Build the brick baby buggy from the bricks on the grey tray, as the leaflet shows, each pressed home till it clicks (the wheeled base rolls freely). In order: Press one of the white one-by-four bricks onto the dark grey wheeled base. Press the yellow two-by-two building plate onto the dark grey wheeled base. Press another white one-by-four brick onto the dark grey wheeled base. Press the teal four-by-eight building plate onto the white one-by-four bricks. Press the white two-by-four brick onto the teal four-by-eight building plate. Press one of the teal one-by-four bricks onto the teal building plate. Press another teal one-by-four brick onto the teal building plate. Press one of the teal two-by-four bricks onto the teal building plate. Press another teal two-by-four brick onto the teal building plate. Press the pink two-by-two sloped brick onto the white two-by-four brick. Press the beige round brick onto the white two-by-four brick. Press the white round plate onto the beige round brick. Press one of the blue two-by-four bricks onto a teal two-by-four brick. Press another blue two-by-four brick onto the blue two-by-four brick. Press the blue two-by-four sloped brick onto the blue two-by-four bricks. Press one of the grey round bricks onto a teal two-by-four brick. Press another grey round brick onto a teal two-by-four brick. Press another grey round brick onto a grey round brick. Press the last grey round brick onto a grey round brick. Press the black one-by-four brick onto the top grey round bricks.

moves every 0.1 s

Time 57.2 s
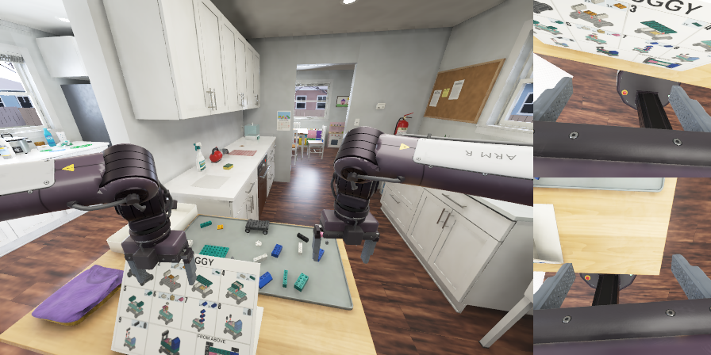C522 R546590333500600500600500494110e594516275 L442596323500600500600500494110e391521270 E503523

R501499499 L500499499
E490510
R500500498 E464533
R500500498 E432563
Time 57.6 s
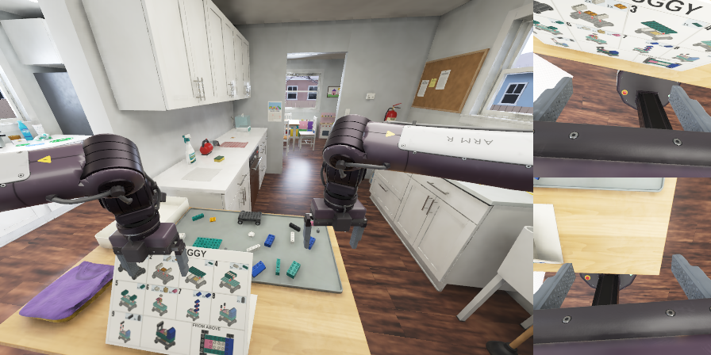C527 R537588336500600500600500502110e590514283 L435594318500600500600500503110e388519261 E498528

E407586
E400593
E414580
E445551
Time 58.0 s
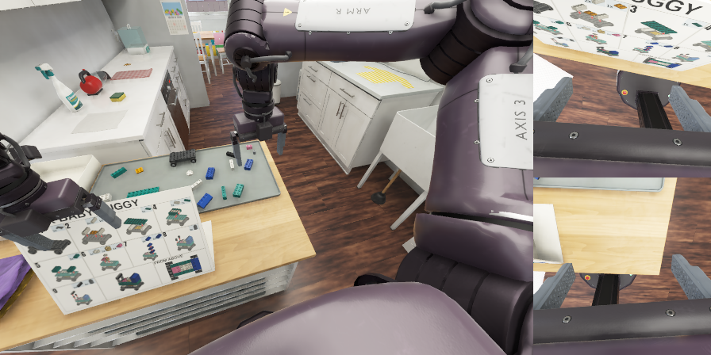C548 R492581346500600500591500541110e561507318 L404586290500600500591500541110e384511219 E475549

hold
hold
hold
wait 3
E498500
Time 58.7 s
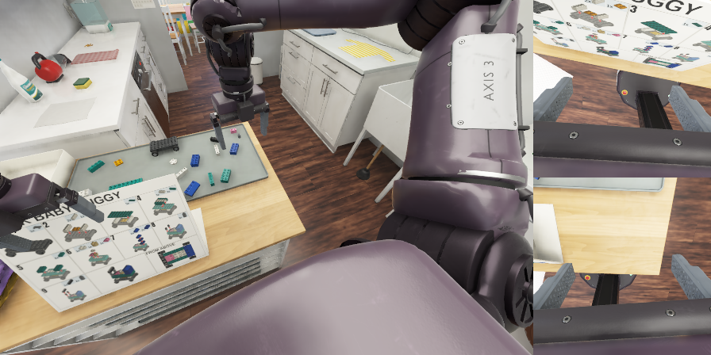C551 R486580346500600500589500546110e556506322 L401585285500600500589500546110e385510213 E472552

E483500
E455500
E421500
E391500
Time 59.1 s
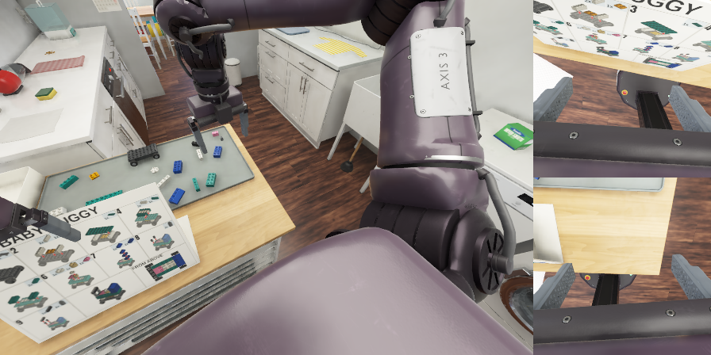C551 R468580343500600500580500560110e541506330 L394585269500600500580500560110e389510195 E463552

E372500
E365500
E373500
L502500500 E395500
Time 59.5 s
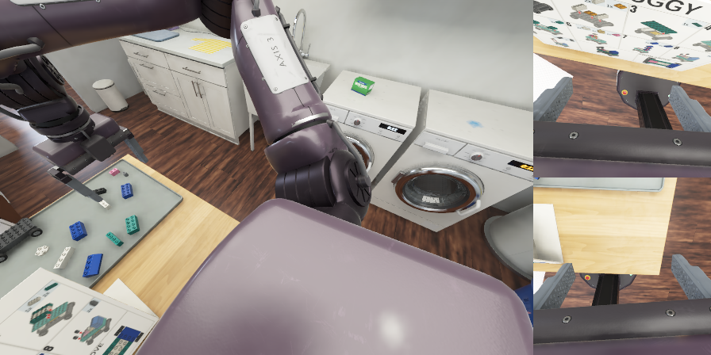C551 R413580308500600500536500593110e482506337 L391585206500600500535500594110e427510141 E430552

E428500
hold
hold
hold
